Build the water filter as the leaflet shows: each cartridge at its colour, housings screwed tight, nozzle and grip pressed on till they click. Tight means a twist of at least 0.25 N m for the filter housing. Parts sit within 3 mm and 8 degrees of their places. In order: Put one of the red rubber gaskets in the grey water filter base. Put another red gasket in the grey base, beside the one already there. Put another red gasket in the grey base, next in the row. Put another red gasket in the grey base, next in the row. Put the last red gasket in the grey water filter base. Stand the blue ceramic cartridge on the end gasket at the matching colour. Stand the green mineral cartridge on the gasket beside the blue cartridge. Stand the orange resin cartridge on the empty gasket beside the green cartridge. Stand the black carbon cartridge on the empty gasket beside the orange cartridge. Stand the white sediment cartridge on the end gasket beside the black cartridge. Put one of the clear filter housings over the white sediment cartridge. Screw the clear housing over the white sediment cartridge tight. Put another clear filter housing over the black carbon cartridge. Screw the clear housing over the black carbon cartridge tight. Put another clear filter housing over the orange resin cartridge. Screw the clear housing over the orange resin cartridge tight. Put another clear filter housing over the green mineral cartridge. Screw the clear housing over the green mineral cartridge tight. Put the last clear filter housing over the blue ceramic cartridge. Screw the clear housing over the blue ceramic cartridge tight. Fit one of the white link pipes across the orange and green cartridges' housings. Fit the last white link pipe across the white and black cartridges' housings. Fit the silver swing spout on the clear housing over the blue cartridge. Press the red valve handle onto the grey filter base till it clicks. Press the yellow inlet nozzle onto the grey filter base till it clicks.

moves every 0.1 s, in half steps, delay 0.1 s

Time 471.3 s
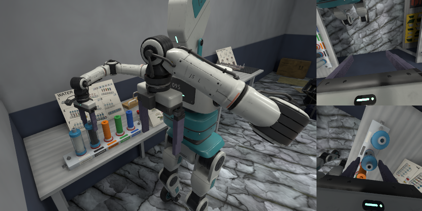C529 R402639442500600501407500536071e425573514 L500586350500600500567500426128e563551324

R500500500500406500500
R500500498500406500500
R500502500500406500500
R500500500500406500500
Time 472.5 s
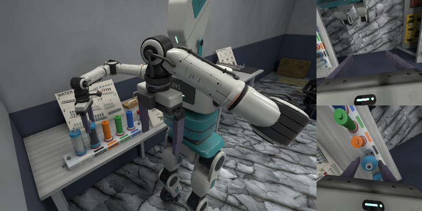C529 R403639442499600500524500403071e425573514 L500586350500600500567500426128e563551324

R500500500500406500500
R500500500500410500500
R500500500500418500500e500494500 Le500502500
R498500500500430500500
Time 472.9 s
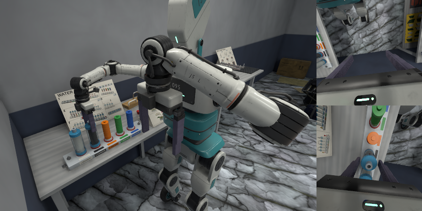C529 R403639442500600499580500440071e425573514 L500586350500600500567500426128e563551324

R500500500500458500500
hold
hold
hold
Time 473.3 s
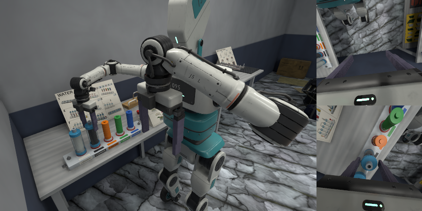C529 R402639442500600499590500456071e425573514 L500586350500600500567500426128e562551324

R500500500500500500497
hold
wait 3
R500500500500500500497
hold
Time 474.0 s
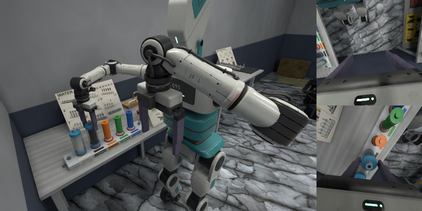C529 R402639442500600499590500456065e425573514 L500586350500600500567500426128e562551324

R500500500500500500497
hold
R500500500500500500497
hold
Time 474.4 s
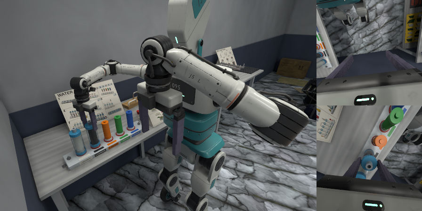C529 R402639442500600499590500456059e425573514 L500586350500600500567500426128e562551324

R500500500500500500497
hold
R500500500500500500497
hold
R500500500500500500497
R500500500500500500497
hold
R500500500500500500497
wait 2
R500502500500512500500
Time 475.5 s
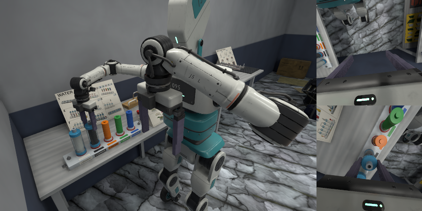C529 R402639442500600499590500456057e425573514 L500586350500600500567500426128e562551324

R500504500500524500500
R500504500500526500500
R500504500500528500500
R500504500500548500500
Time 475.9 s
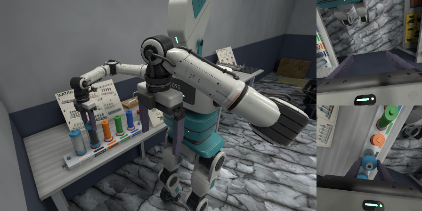C529 R402639442500600499581500442057e425573514 L500586350500600500567500426128e562551324

R500504500500570500500
R500504500500586500500
R500502500500594500500
R502502500500596500500e500496498
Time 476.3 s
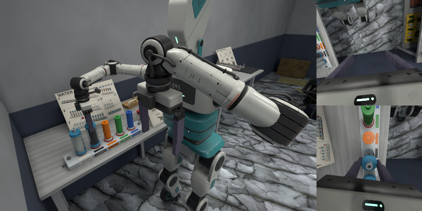C529 R403639442499600500538500408057e425574514 L500586350500600500567500426128e562552324

R502502500500596500500e500492498
R502502498500596500500
R502502498500596500500
R502502498500596500500
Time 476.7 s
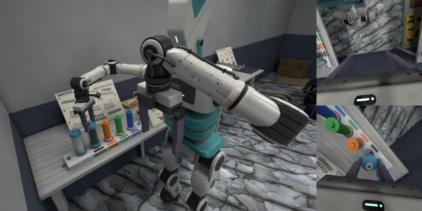C529 R402639442499600500466500406057e425573514 L500586350500600500567500426128e563551324

R502502498500596500500
R502502498500596500500
R502502498500596500500e500496500 Le500500502
R502502498500596500500e500494500
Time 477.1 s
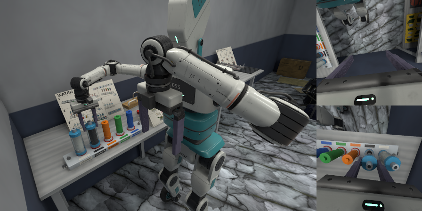C529 R402639442499600501411500454057e425573514 L500586350500600500567500426128e563551324

R501502496500596500500e500498500
R500502496498596500500
R500502496498594500500
R500502496500594500500
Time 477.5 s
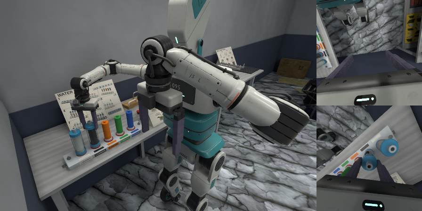C529 R402639442500600501403500526057e425573514 L500586350500600500567500426128e563551324

R500502496500596500500
R500502496498596500500
R498502498498596500500e500494498
R498500498500596500500
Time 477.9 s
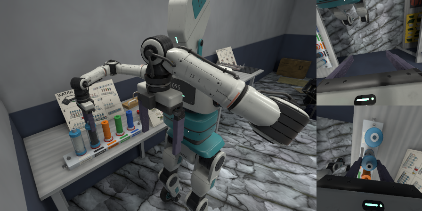C529 R402640442501600500446500584057e425573514 L500586350500600500567500426128e563551324

R498500496500596500500
R498500498500596500500
R498500498500596500500
R498500498500596500500
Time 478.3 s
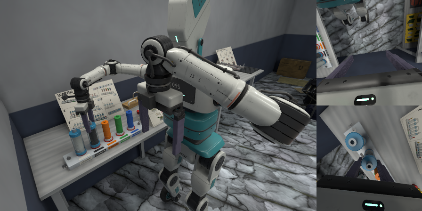C529 R402640442501600500516500599057e425573514 L500586350500600500567500426128e563551324

R498500498500596500500
R498500498500596500500e502492500
R498500500500596500500
R498500500500590500500
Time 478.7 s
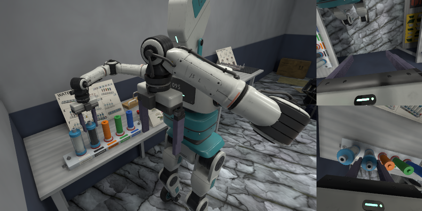C529 R402640442501600499579500562057e425572514 L500586350500600500567500426128e563552324

R498500500500582500500
R498500500500570500500
R500500500500556500500
R500500500500532500500
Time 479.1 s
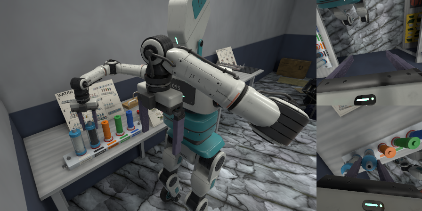C529 R402640443500600499600500508057e425573514 L500586350500600500567500426128e563551324

hold
hold
R500498500500500500515
hold
hold
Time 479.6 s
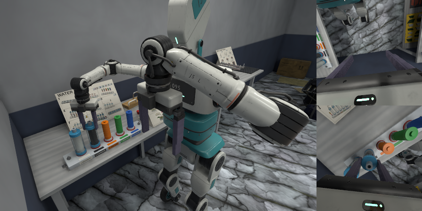C529 R402640443500600499600500498057e425573514 L500586350500600500567500426128e563551324

hold
R500500500
hold
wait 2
R500502500500478500500
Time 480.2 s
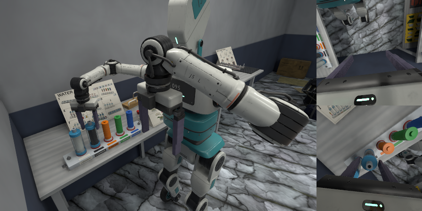C529 R402640442500600499600500499072e425573514 L500586350500600500567500426128e563551324

R500502500500456500500
R500500500500440500500
R500500500500426500500
R500500500500416500500e500494498
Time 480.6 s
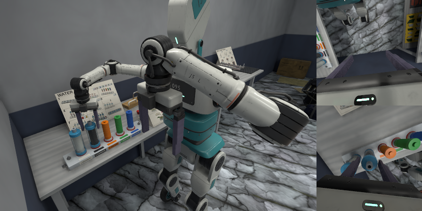C529 R402640443500600499594500535072e425573514 L500586350500600500567500426128e563551324

R500498500500410502500
R500498500500406502500
R500500500500406500500
R500500500500406500500
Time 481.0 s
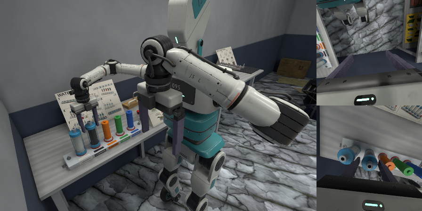C529 R402640442500600500549500587072e425573514 L500586350500600500567500426128e563551324

R500500500500406500500
R500500500500406500500
R500500500500406500500e500494498
R500500500500406500500
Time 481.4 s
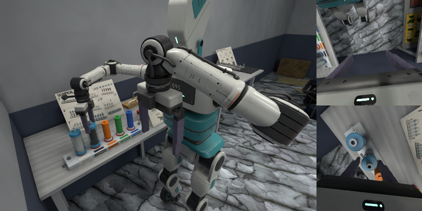C529 R402640442501600500479500598072e425573514 L500586350500600500567500426128e563551324

R500500500500406500500
R500502500500408500500
R500500500500408500500
R500500500500406500500
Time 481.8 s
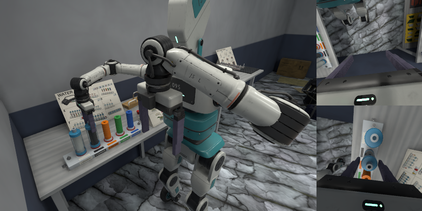C529 R402640442501600501420500560072e425573514 L500586350500600500567500426128e563551324

R500500500500406500500
R500500500500406500500e502494502
R500500500500406500500
R500498500500406500500
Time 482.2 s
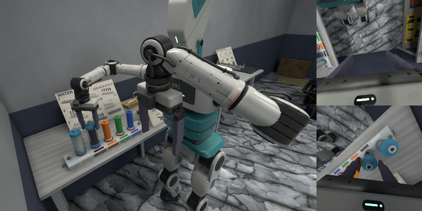C529 R402640441500600501400500491072e425573514 L500586350500600500567500426128e563551324

R500500500500406500500
R500502500500406500500
R500500500500406500500
R500500500500406500500
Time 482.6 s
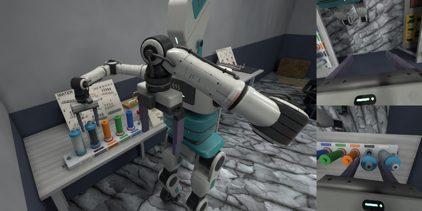C529 R403640442499600500431500427072e425574514 L500586350500600500567500426128e563551324

R500500500500406500500e500494498
R500500500500408500500
R500500500500408500500
R500502502502406500500
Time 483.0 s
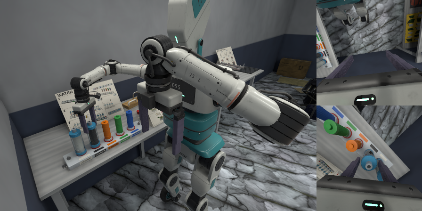C529 R403640442499600500496499400072e425573514 L500586350500600500567500426128e563551324

R500500500502406500500
R500500500500406500500
R500500500500410500500
R500500500500418500500
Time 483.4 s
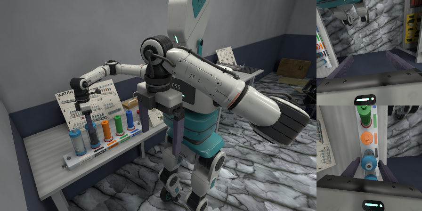C529 R403640442499600499563500423072e425574514 L500586350500600500567500426128e563551324

R500500500500430500500e502494502
R498500500500458500500
hold
hold
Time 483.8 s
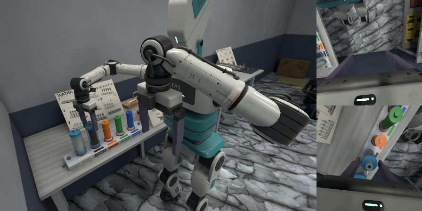C529 R402640443500600499590500456072e425573514 L500586350500600500567500426128e563551324

hold
R502500500500500500497
hold
hold
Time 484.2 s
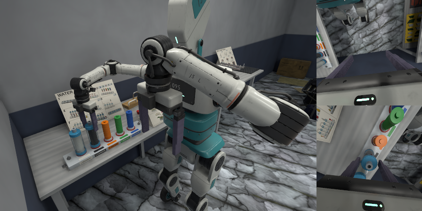C529 R403640442500600499590500456072e425573514 L500586350500600500567500426128e563551324

hold
R500500500500500500497
hold
R500500500500500500497
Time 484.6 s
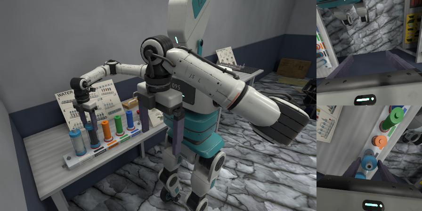C529 R402640443500600499590500456066e425573514 L500586350500600500567500426128e563551324

hold
R500500500500500500497
hold
R500500500500500500497
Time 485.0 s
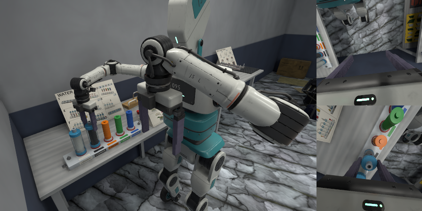C529 R402640443500600499590500456060e425573514 L500586350500600500567500426128e563551324

hold
R500500500500500500497
hold
R500500500500500500497
R500500500500500500497
R500500500500500500497
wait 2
R500502500500512500500
R500504500500524500500
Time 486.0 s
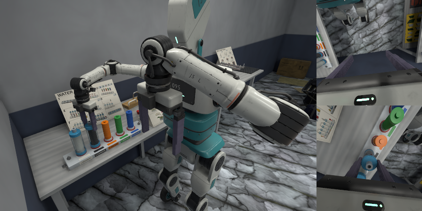C529 R402640443500600499589500454056e425573514 L500586350500600500567500426128e563551324

R500504500500526500500
R500504500500528500500
R500504500500548500500
R500504500500572500500
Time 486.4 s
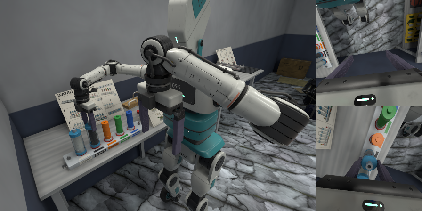C529 R402640443500600499576500435056e425574514 L500586350500600500567500426128e563551324

R500504500500586500500
R500504500500592500500
R500504500500596500500e500496498
R500502500500598500500e500494500
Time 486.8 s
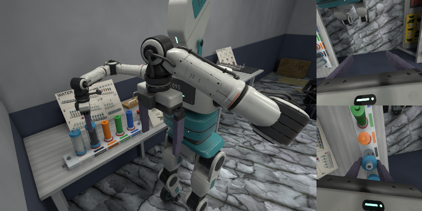C529 R403640442499600500521500402056e425573514 L500586350500600500567500426128e563551324

R500502498500598500500e500498500
R500502498500596500500e500500498
R500502498500596500500
R502502498500596500500
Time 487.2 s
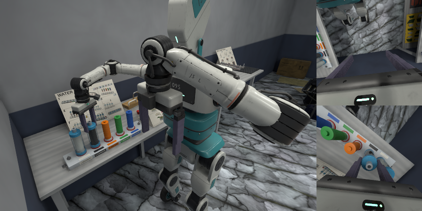C529 R403640442499600500449500414056e425573514 L500586350500600500567500426128e563551324

R502502498500596500500
R502502498500594500500
R500502498500594500500
R500502498500596500500e500494498
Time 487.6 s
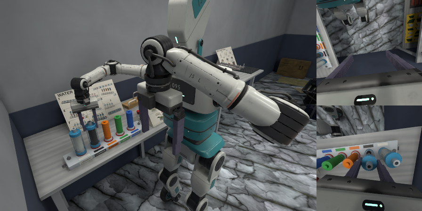C529 R402640442500600501404500471056e425574514 L500586350500600500567500426128e563551324

R500502498500596500500
R500502498500596500500
R500502498500596500500
R500500498500596500500
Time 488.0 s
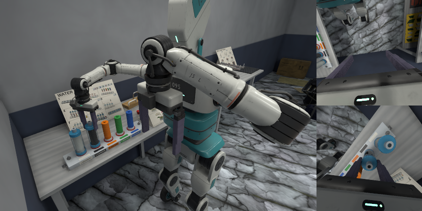C529 R402640442500600501410500543056e425573514 L500586350500600500567500426128e563551324

R500500498498596500500
R500500498498596500500e502494500
R498500498500596500500
R498500498500596500500
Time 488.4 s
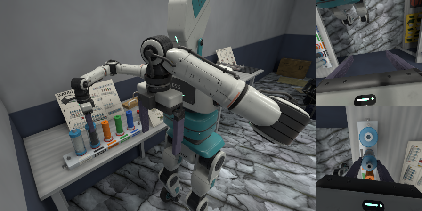C529 R402640442501600500462500593056e425573514 L500586350500600500567500426128e563551324

R498500498500596500500
R498500498500596500500
R498500498500596500500
R498500498500596500500
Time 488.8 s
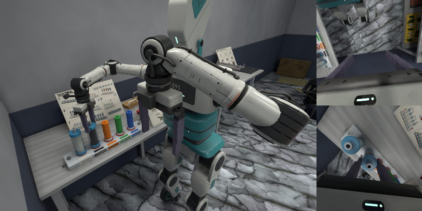C529 R402640442501600500535500594056e425573514 L500586350500600500567500426128e563551324

R498500500500596500500e500494500
R500500500500594500500e500492502 Le498504500
R500500500500590500500
R498500500500582500500
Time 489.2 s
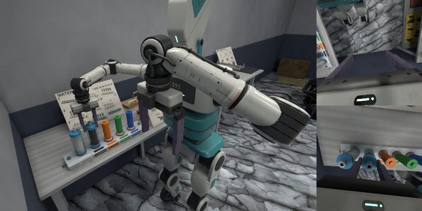C529 R402640443500600499588500547056e425573514 L500586350500600500567500426128e562552324

R500500500500570500500
R500498500500556500500
R500498500500532500500
R500498500500510500497
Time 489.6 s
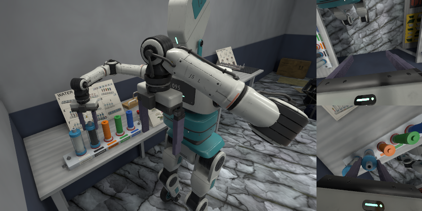C529 R402640443500600499600500500056e425573514 L500586350500600500567500426128e562552324

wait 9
R500498500500500500515
hold
hold
hold
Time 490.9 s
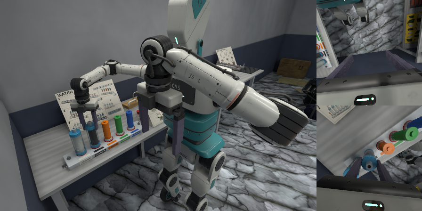C529 R402640443500600499600500499056e425573514 L500586350500600500567500426128e562552324

hold
hold
R500500500
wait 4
R500502500
hold
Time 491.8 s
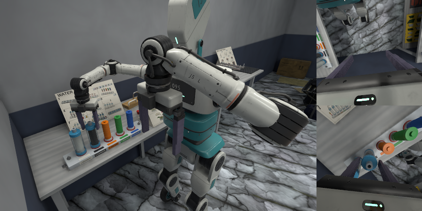C529 R402640443500600499600500499071e425573514 L500586350500600500567500426128e562552324

hold
hold
R500500500500478500500
R500500500500456500500
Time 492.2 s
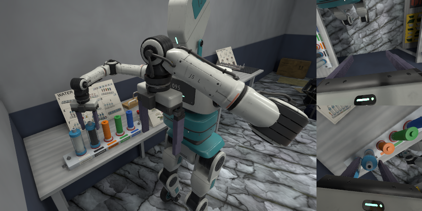C529 R402640443500600499600500505071e425573514 L500586350500600500567500426128e562552324

R500500500500440500500
R500500500500426500500
R500500500500416500500e500494500
R500500500500410500500
